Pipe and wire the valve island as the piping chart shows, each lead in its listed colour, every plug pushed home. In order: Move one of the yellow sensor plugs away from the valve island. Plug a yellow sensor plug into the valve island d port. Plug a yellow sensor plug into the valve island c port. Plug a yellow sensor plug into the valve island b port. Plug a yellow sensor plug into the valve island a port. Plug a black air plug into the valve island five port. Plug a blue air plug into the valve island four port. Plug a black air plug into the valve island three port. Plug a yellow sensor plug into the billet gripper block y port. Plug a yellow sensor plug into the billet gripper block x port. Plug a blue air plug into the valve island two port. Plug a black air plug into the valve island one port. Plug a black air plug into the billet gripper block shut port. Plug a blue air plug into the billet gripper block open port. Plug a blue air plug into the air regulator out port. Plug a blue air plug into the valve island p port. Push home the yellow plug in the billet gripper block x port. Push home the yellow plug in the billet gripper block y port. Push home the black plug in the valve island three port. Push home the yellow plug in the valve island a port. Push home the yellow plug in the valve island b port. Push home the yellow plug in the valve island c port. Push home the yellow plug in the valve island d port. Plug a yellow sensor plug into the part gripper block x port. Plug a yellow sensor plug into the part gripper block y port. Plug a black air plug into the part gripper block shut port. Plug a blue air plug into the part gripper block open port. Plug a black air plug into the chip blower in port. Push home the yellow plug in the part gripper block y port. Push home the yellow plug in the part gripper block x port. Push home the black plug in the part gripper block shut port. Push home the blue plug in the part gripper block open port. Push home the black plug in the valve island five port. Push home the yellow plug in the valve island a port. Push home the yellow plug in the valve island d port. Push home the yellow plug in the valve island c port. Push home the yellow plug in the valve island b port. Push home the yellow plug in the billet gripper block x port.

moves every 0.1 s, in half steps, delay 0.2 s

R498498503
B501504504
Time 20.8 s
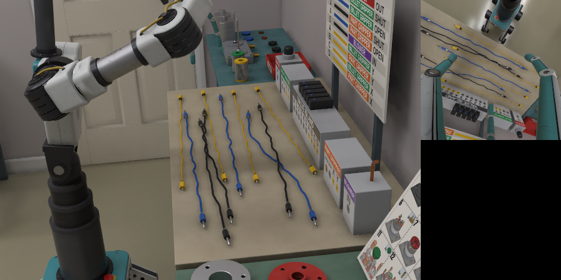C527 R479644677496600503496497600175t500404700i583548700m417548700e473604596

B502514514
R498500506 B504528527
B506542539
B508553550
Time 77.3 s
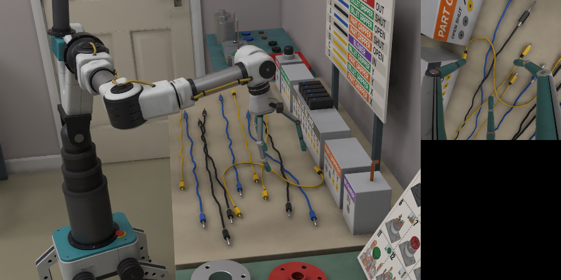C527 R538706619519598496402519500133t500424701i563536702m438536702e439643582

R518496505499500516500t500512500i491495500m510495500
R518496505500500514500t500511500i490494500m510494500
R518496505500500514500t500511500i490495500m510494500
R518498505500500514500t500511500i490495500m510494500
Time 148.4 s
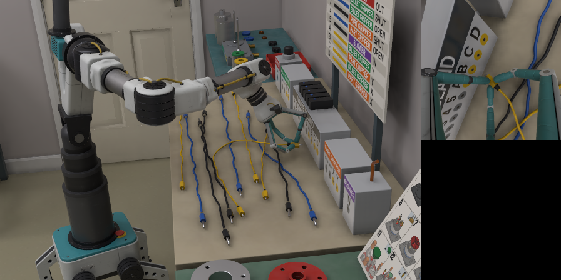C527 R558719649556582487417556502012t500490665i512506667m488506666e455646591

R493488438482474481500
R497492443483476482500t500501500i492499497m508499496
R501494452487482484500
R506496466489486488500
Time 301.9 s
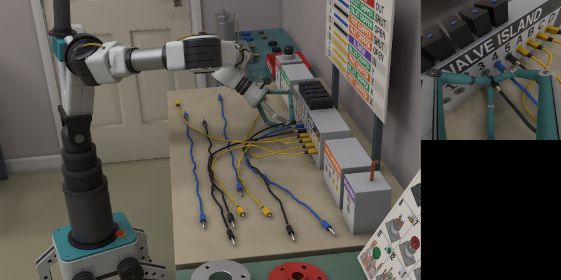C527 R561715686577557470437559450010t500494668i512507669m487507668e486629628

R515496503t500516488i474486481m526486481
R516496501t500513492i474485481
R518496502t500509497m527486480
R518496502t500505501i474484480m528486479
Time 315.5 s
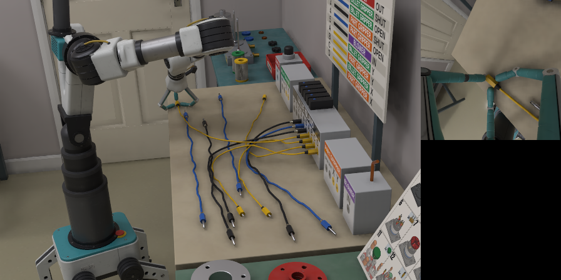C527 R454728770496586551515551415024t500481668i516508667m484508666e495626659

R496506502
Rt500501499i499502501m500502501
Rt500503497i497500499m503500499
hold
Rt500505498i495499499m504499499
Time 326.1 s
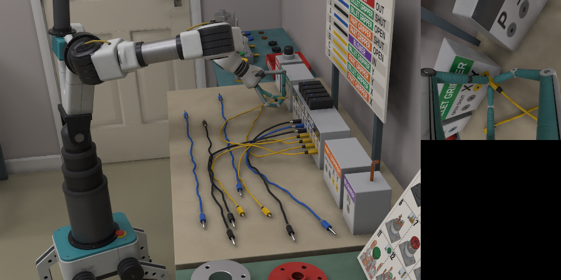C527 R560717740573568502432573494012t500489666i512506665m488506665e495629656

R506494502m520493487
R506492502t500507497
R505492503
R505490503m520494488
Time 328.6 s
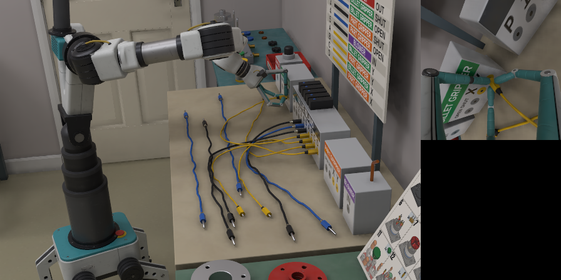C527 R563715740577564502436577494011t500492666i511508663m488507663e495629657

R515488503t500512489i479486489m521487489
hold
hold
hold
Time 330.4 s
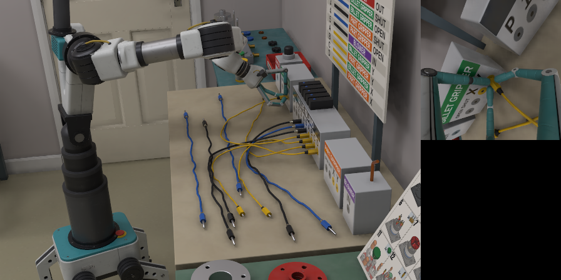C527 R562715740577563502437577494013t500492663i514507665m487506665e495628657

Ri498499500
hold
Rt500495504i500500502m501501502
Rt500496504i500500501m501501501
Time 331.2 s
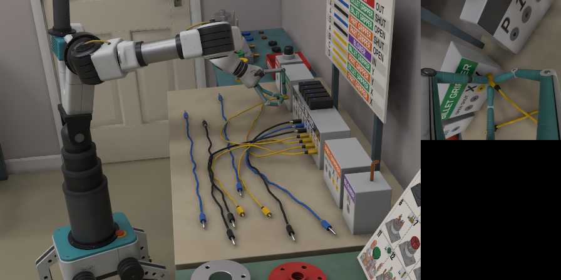C527 R560715740577564502436577494013t500490666i512507667m487507667e495628656

R497496501t500506496i482492488m518492489
Rt500501501i486494492m514494492
Rt500501502i484494491m515493491
hold
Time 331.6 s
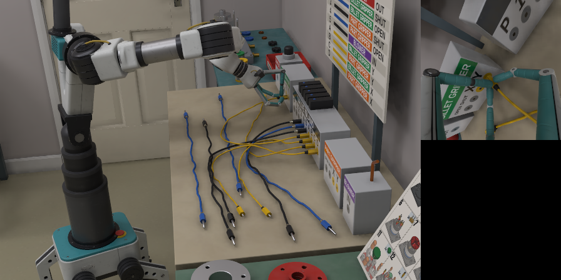C527 R560715740577564502436577494007t500498659i512505666m487505666e495628656

Ri484494490
hold
Rt500500502i485495490m514494490
hold
Rt500499503i486496491m514495491
hold
Rt500499502
Ri487496492m513495491
Ri487497492m513496492
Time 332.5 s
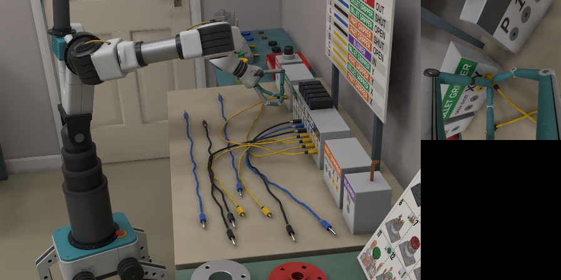C527 R560715740577564502437577494008t500496662i512505666m487505666e495628656

Rt500500501m512496492
Rt500502500i485496491m515495490
R501498503t500508495i478492485m522491484
Rt500509495i477491484m522490484
R503498502m523490483
R506496502
R511496502
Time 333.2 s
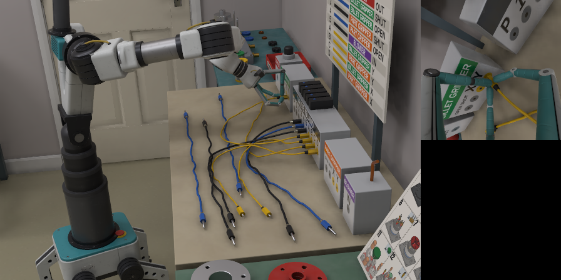C527 R560715740577564502437577494008t500496662i512505666m487505666e495628656

R513496502t500507497m523489483
R513496502
hold
R509496501
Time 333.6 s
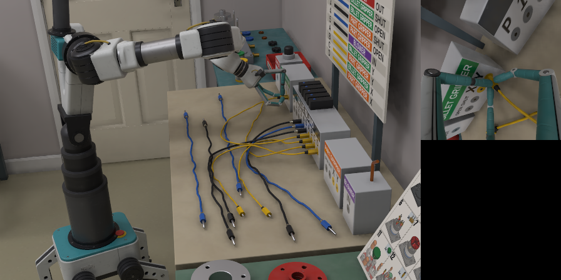C527 R561715740577564502436577494007t500497661i512506666m487506666e495628656

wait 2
R509496501
Rt500505498i477489483m523488482
R506496502
R503496502
R499496502
R494496501
R493496500
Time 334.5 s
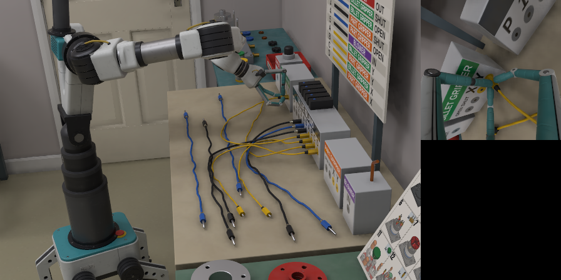C527 R561715740577564502437577494007t500497661i512506666m487506666e495629656

hold
hold
hold
Rt500504500i479492485m521491484
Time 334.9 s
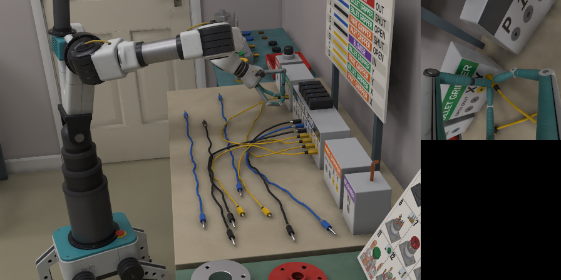C527 R561715740577563502437577494007t500496661i512505666m487505666e495629656

Rt500502501i480493486m520492485
R493494500t500501501i489496494m511496494
R492494502t500500499i499500500m501500500
R483488501t500499500i501500500m499500500
R467478499t500498500i502501500m499501500e497486498
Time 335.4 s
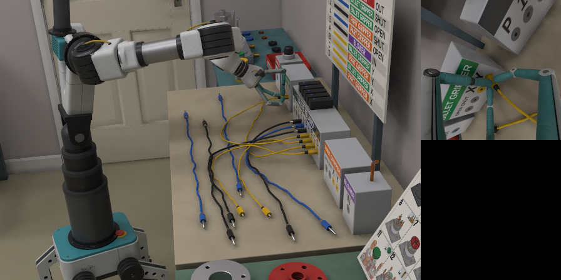C527 R561715740577564502437577494007t500496662i512505666m487505666e495629656

R449462497t500499500i500500499m500500499e493474488
R433444496t500494502i502502500m498502500e490466486
R430436497t500488504i504504501m495504501e489466483
R437442497t500488505m496504501e491472484
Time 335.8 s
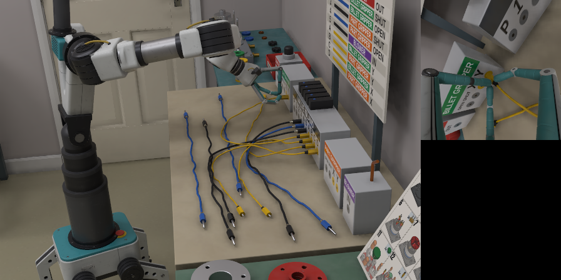C527 R557712740577564502437577494010t500495662i513506667m487505667e495626656

R456458497t500492504e492478490
Rt500496502
hold
hold
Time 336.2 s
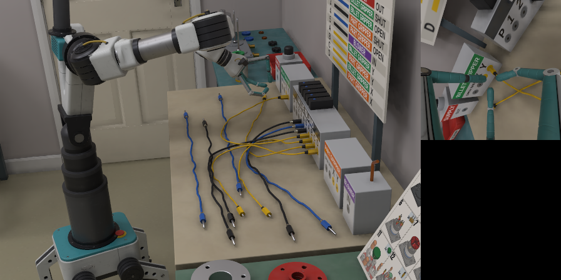C527 R546702739577563502437577494025t500482666i517509668m483509667e493620653

hold
hold
hold
R496498502500498500500t500498500i501501500m499501500
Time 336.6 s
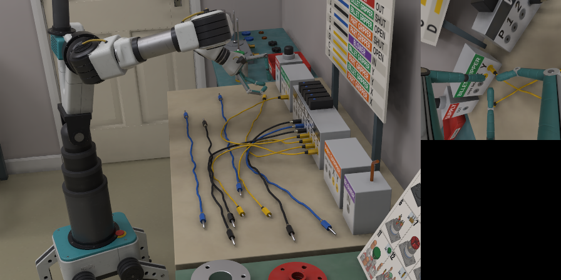C527 R545701739577564502436577494026t500480667i517509668m483509667e493620653

R494500506499492502500
R493504507498484503500i501501500
R492506512498476506500
R490510515497470508500
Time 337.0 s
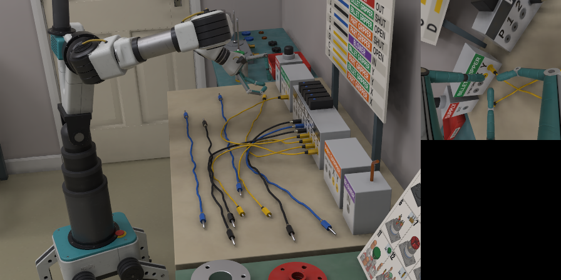C527 R545702739577564503436577493029t500479667i518510668m482510667e493620653

R488512518496464509500
R487512520496462509500
R488514518496460509500
R488514518496460509500
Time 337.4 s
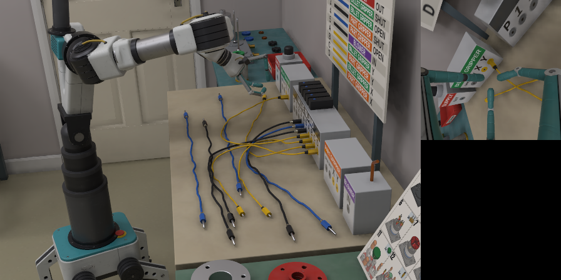C527 R544704743573567514435574481030t500478667i518510668m482510667e492620647

R488514518496460509500
R488512518496460509500e489502466
R487512520496460509500
R487512520496460509500
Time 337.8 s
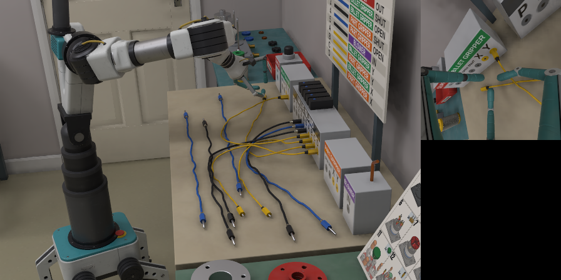C527 R541707747564572528438569464030t500478667i518510668m482510667e490622640

R487512520494460508500
R487514520493460507500
R487514520493460507500e500508493
R488514518491460506500e502514497
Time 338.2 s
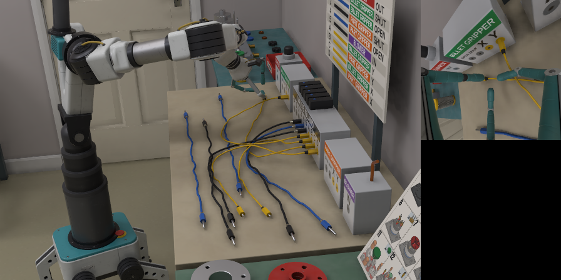C527 R538710751552576539444565448030t500478667i518510668m482510667e489622636

R488512518492460504500e504520498
R487512520492458504500e506526499
R485512519492458504500e507534500
R487512520492460504500
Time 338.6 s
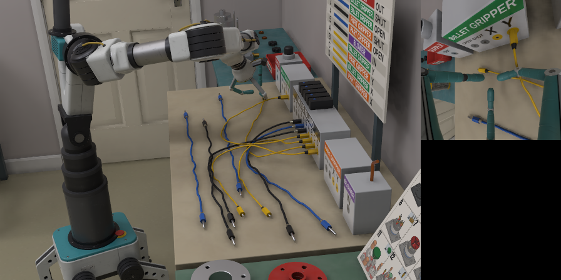C527 R535714755538580546456559432030t500478667i518510668m482510667e489624636

R485514519491460506500
R488512518492464504500
R490508515495470504500
R491504511496478502500
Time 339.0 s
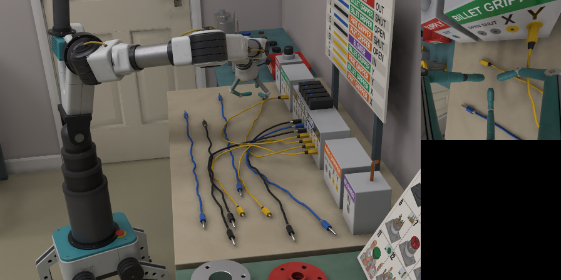C527 R531717759524584549472554421030t500478667i518510668m482510667e490629638

R491504506496486502500
R495500504499492502500
R496500502
hold
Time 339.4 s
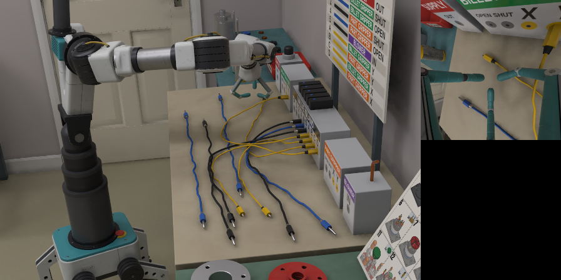C527 R529718761515586549484551416030t500478667i518510668m482510667e492633640

hold
hold
R503500509496502499500
R511504519490504501500
R526508537481506504500
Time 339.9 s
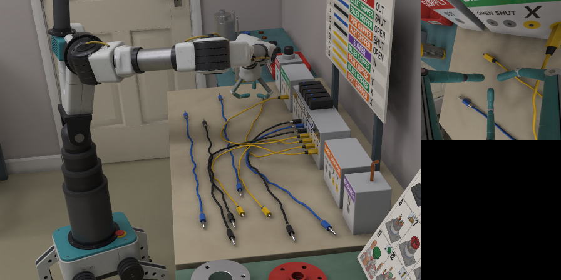C527 R529719761514586550484551416030t500478667i518510668m482510667e492634640

R536514551472508505500
R541516557468510508500
R540518556469510506500t500503500i498499500m502499500
R530520542476508503500t500502499i497499499m503499499
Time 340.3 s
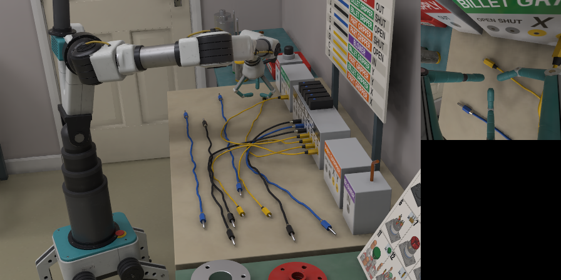C527 R533721765513590541481543412030t500478667i518510668m482510667e495632651

R518522527484506502500t500506497i492496496m507496497
R504524512490504501500t500501499i498499499m501499499
R494520506496502499500t500500501i501501501m499501501
R482514505501500498500
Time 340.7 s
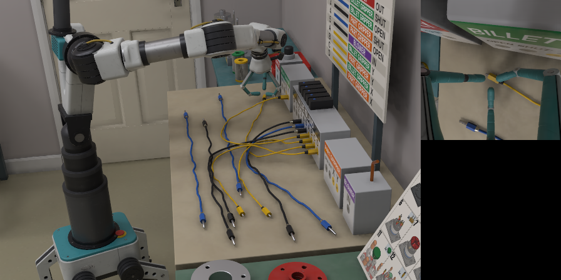C527 R539725772511596526475528407023t500481666i515509666m485509666e497632670

R475506505504498498500
R474502502511496498500e501502474
R480500501518496495500e500508457
R488500497527494492500e500524435
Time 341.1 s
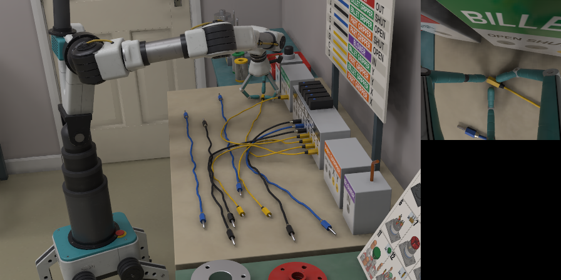C527 R538729773511596525475527407024t500481667i516510667m484510667e497633671

R493502493532492492500e497538421
R498502492532492492500
R499504494525494495500
R497506498517496497500
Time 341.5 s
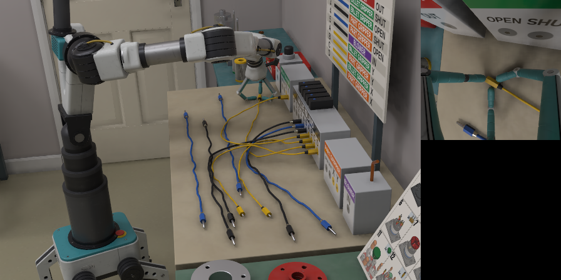C527 R535729773514591538479540411024t500481667i516510667m484510667e497635662

R497508501i501500501
R497508501m499501502
Ri502501502m499502502
Ri502502503
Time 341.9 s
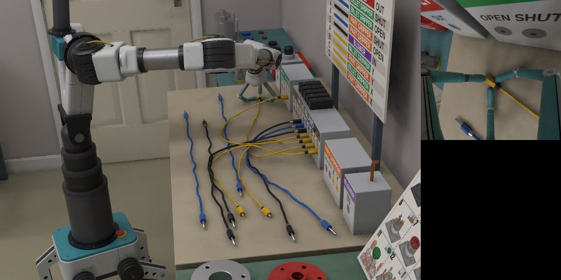C527 R536728773515586549483551416023t500481667i515508666m484508666e496639654

Ri502503503m499503503
Rm499504503
hold
R496504502500494500500i503504503m499505503
R496502502500488500500
R496506502500484500500i503504503m499505503
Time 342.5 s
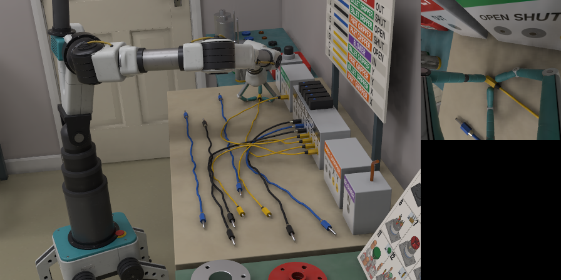C527 R535728773515586549483551416023t500481667i515508666m484508666e496639654

R496510499500484500500m498504503
R496512499i503502503
Rt500504501i497498502m504499501
Ri497498501m504499500
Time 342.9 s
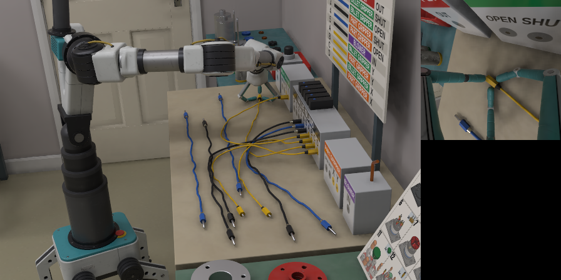C527 R535728774511586550489551415024t500481667i516510667m484509668e496642654

Rt500504500i496498500m504499500
Rt500504498i496499498m505498498
Ri496498498
Rt500504498
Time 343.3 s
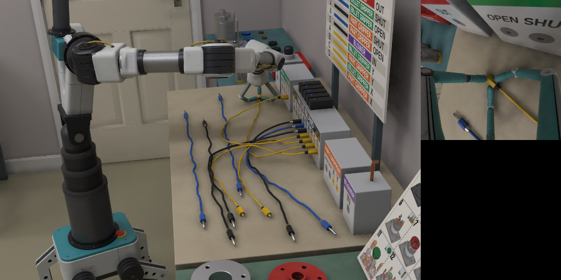C527 R535728774510586551491552415018t500484668i514507667m487506667e496642654

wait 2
R497506501m503500499
R497502501t500502500
R497498501
R496492499
R496486499t500501500
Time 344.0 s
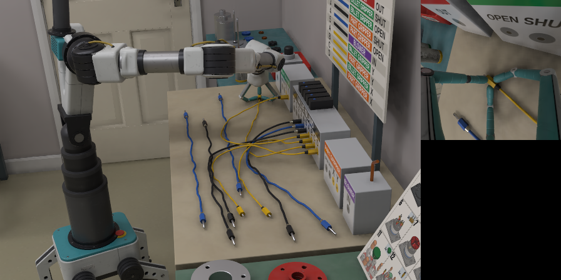C527 R535728774510585551491552415014t500486666i513506666m488505666e496643654

R496478502i496500498m504499498
R496470502t500501499i496499498
R497464501t500502499i495499498m505498498
R497464501t500503498i494498497m506498497
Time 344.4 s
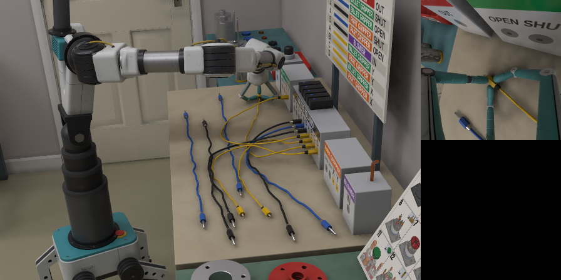C527 R535727773510586551491551415013t500488666i513506666m488505667e496642653

R497470501
R496478502t500502499i493497496m508498496
Ri492497495m509497495
Rt500502499i491497495
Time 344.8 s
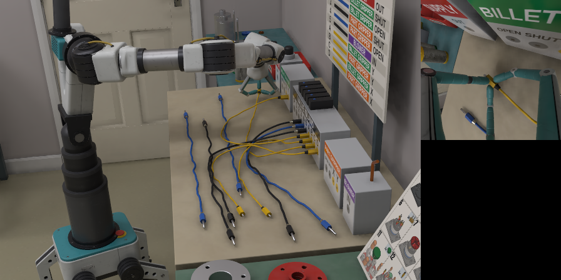C527 R535721773510586551491551415011t500490664i513506666m488505666e496639653

Ri490497495m510497495
Rt500502499i489497495m510497494
Rt500501500i490497495
Ri490498495
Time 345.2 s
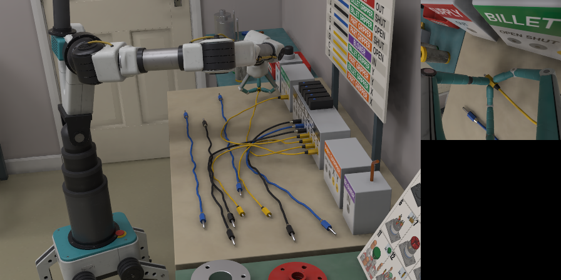C527 R535720774510586551491551415010t500491663i513505666m489504666e496639653

Rt500500501m510498495
R498498499498502499500m509499495
R497496498500506500500t500499501i491499496
R494494494501512498500
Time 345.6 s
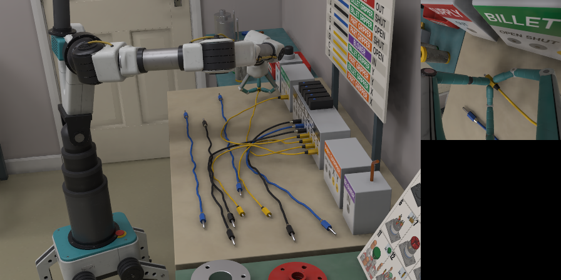C527 R535720774510586551491551415010t500491663i513505666m488504666e496639653

R492494490504520498500i492500496m509500495
R490492486504528498500e492464480
R488490485504536498500i491499496e491454484
R488488482505540496500e491448492
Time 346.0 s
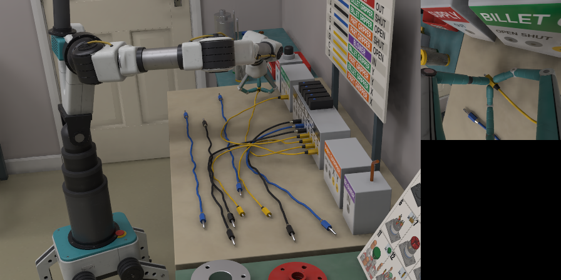C527 R535719773514585550486552416011t500490664i513505666m488504666e495637651

R488488482505542496500i490498495m510499495e489442495
R487488479507542497500e489450498
R487486479504542498500e492462502
R489490481502542497500e495476504
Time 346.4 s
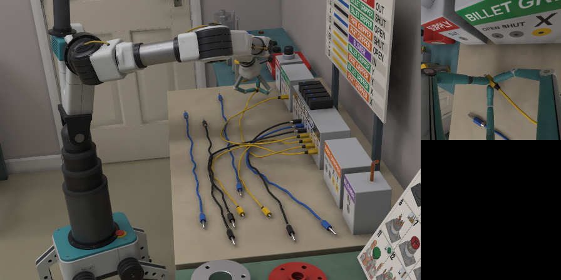C527 R535718769527583549469555423011t500490664i513506666m489505666e494627649

R496490481500542493500e496472517
R502494482495540489500
R511494481488538485500
R518498481484538484500
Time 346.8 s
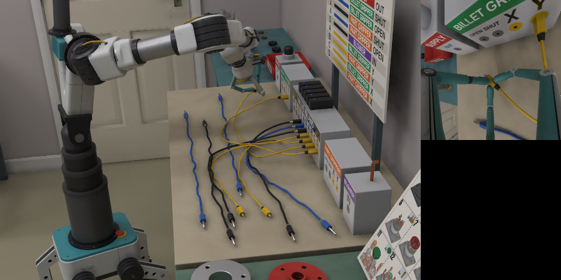C527 R535716765540581543452558434011t500490664i513505666m489505666e492621650

R522498481481536482500
R522498481481536482500
R521498480479536481500
R521500480479536481500e500488587
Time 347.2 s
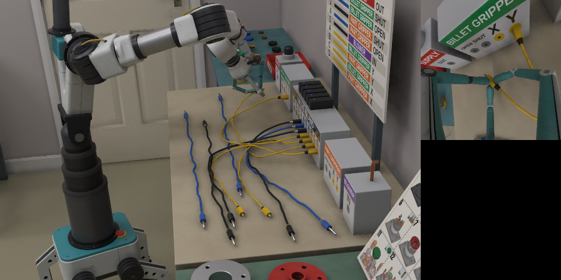C527 R539716760555580526443558442011t500490664i513505666m489505666e492616658

R521500480479536481500
R522500481479536481500t500499501i489499495m511499494
R521500480481536482500
R522500481481534482500i490499495
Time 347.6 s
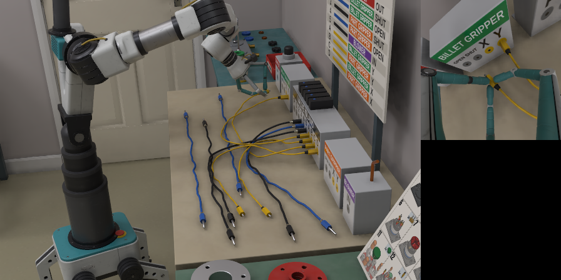C527 R544716755566575504438558447011t500490664i513505666m489505666e492613672

R522500481481532482500m510499494
R526502483481528485500m510499495
R523506487484524487500
R522506493489518491500t500501500i489498494m511499494e503534531
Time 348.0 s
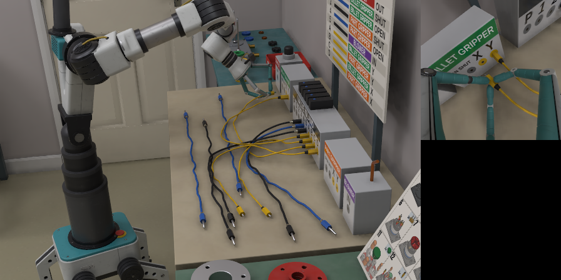C527 R549716749572567481434559454012t500490665i513506666m489505666e492615686

R515504496e508536510
R511502498498506496500i490499495e509532497
R506500499499502497500m510499495e505516496
Re503510499
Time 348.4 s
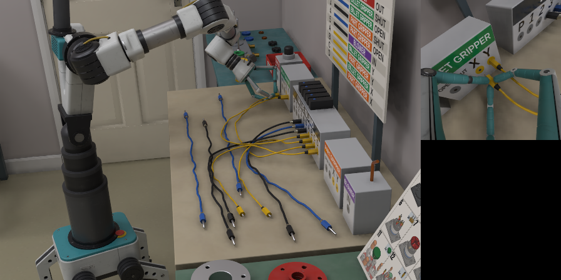C527 R554717746573561468432560458012t500490665i513506666m489505666e492620693

Rt500505498i490496496m510496496
hold
R497496501t500504498
Rt500502500i491496496m509496496
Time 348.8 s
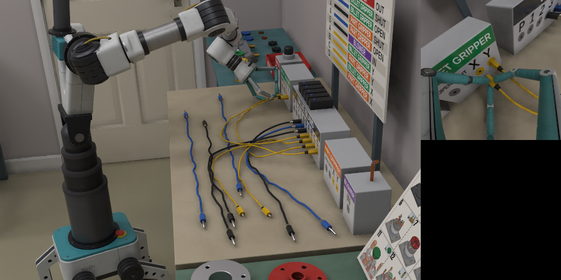C527 R555717746573560467432560458011t500490665i513506666m489505666e492622693

Rt500500501i492497497m508497497
Rt500499502i494498498m506499498
Ri494499498
R499496502t500498502i495500499m504500498
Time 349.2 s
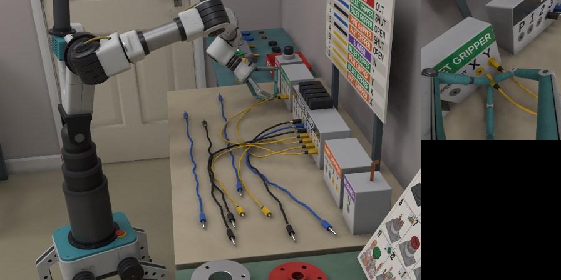C527 R555717746573560467432560458009t500493664i513505667m489504668e492622693

R502496504499500502500
R508494506i496500498
R512494508498498503500t500499501i496500499m504500499
R513494506t500501500i495499498m506499498
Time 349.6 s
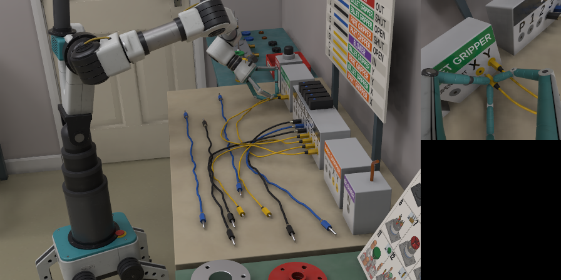C527 R555717746573560467432560458010t500491666i512505668m488505668e492622693

R511494505t500501499i494498497m506498497
R509494504m506498497
R508494503i494499497
R505494503m506499497
